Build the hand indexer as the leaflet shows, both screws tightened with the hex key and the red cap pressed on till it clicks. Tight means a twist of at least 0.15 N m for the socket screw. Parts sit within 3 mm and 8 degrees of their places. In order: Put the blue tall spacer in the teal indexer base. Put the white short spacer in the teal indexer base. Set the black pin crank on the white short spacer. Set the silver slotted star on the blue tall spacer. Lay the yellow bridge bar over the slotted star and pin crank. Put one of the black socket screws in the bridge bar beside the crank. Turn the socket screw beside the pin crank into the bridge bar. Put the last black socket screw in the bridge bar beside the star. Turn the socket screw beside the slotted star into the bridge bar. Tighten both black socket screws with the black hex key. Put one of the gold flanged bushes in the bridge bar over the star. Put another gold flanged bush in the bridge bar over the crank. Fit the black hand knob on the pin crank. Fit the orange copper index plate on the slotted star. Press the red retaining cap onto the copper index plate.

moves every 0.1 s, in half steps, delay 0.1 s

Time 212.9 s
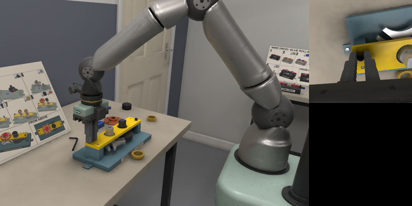C519 R456607446500600500558501581012e530495440

R500500500500578500500
R500500500500576500500
R500500500500576500500
R500500500499578498500
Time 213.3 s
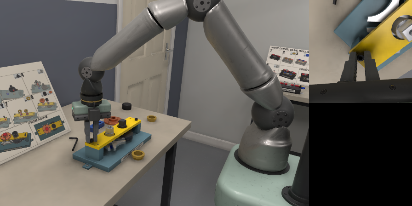C519 R457607446500600500594500534012e529495434

R500500500499576498500
R500500500500576500500
R500500500502576499500
R500500500502578499500
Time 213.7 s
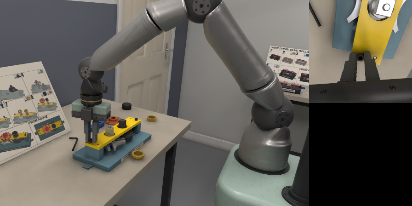C519 R457607446500600499597500475012e528496429

R500500500500578500500
R500500500500576500500
R500500500500576500500
R500500500500576500500
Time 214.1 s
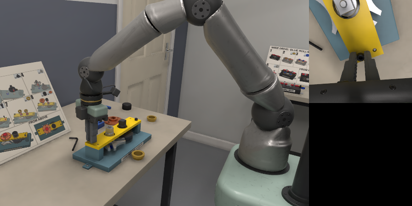C519 R457607446500600500566499425012e528497424

R500500500502576499500
R500500500502578499500
R500500500500578500500
R500500500500576500500
